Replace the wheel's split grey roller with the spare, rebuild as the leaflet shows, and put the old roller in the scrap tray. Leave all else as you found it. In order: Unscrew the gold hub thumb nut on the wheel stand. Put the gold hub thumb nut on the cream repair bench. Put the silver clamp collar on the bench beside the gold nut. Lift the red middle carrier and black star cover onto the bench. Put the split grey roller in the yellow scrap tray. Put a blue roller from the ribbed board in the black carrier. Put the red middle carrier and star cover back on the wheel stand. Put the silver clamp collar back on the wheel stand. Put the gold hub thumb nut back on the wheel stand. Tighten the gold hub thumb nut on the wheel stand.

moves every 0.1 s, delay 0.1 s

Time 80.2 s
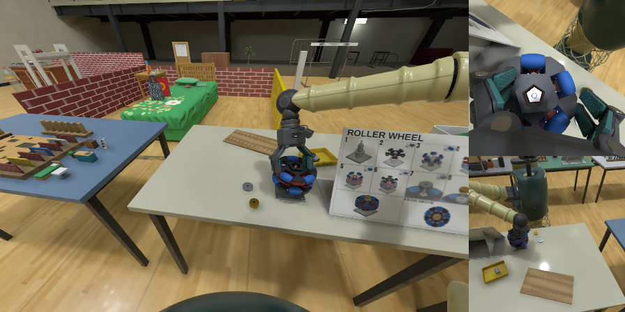C537 R553595353509586451402500481108e637510309

R500510500501499500500e502506504
R500507501
R500505501
R500503501
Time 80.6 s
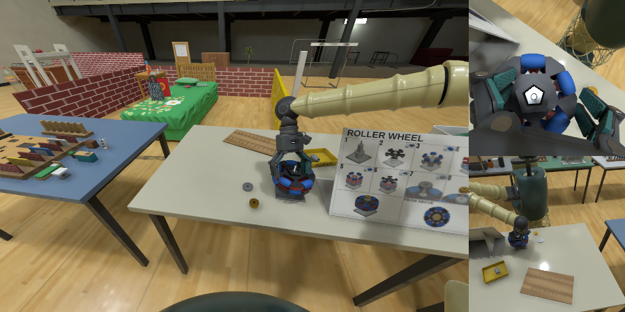C537 R553601353509587451402500481108e638513311

hold
hold
R500499500
hold
hold
hold
R500500500500500500514
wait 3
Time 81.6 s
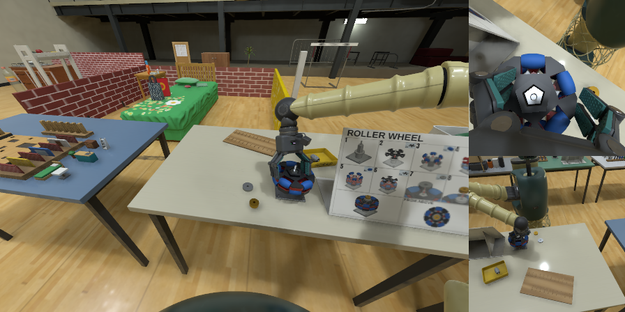C537 R553601353510587451402500481108e638513311

hold
hold
R500496501
R500487501
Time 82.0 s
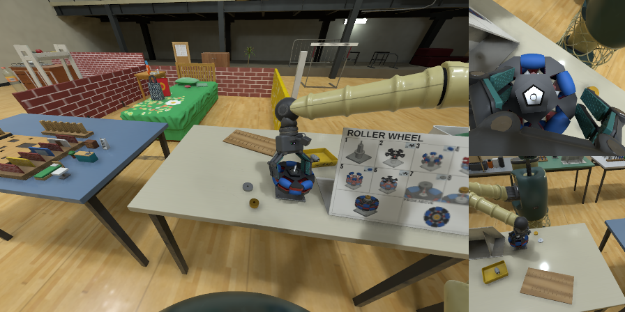C537 R553601353510587451402500481111e638513311

R500476501501498501500
R500467500504493503500e505491486
R496465500506489504460e505492487
R485472502507488504460e496490495
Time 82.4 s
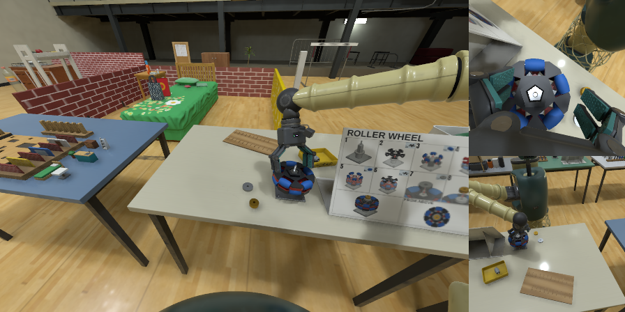C537 R554592353510588454403499476112e639510307

R472482504507488504460e487489504
R459493505508487504465e479490512
R453500506509486505500e475492516
R452506507509486506500e474494519
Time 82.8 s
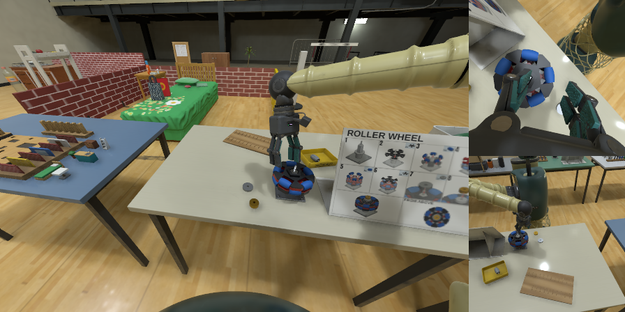C537 R543584355512593466409496458062e634505308

R454511508509485507500e476498519
R458519507509485507500e480502519
R466529505509486506500e486508518
R476538503510486506500e494513516
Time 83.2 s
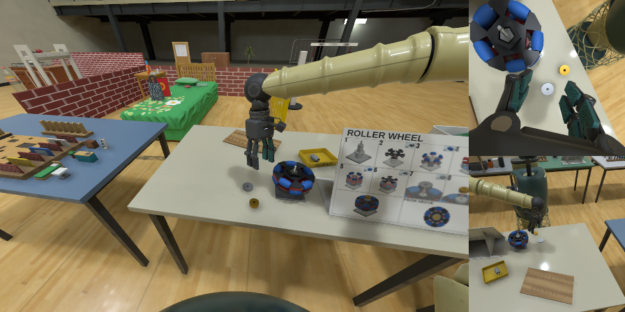C537 R523589357509598481421495439062e623504316

R486545502509486507500e503517513
R495544501509486507500e509518509
R499539500508488505500e510518507
R500529499505493504500
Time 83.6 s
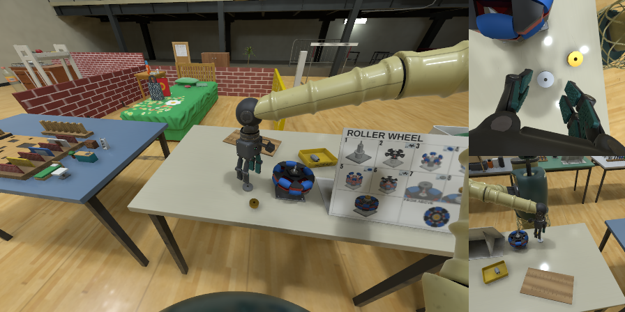C537 R516606358503600495436498423062e621510322

R500517500502497502500
R500508500501499501500
hold
hold
